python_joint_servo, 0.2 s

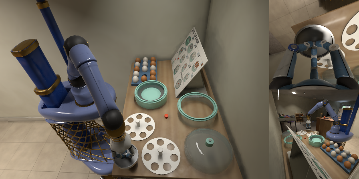R joints 39 32 -11 95 7 53 -99, 388 -364 66, 0 -1 -100, 70 71 0, 10, tips 0 -12 146, 12 7 147, -12 7 146. Torso joints 455. Base. Camera 582 -702 780, -20 71 -67, 98 15 -13
arm.servo_j([0.689, 0.563, -0.199, 1.659, 0.127, 0.929, -1.722])
arm.gripper.move(0.010)
arm.move_thumb(0.000, -0.012, 0.146)
arm.move_index(0.012, 0.007, 0.147)
arm.move_middle(-0.012, 0.007, 0.146)
torso.move(0.455)
base.move(0.000, 0.000, 0.000)

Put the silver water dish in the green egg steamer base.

arm.servo_j([0.683, 0.525, -0.203, 1.634, 0.116, 0.993, -1.711])
arm.gripper.move(0.000)
arm.move_thumb(0.000, 0.004, 0.138)
arm.move_index(-0.008, -0.004, 0.134)
arm.move_middle(0.008, -0.005, 0.133)
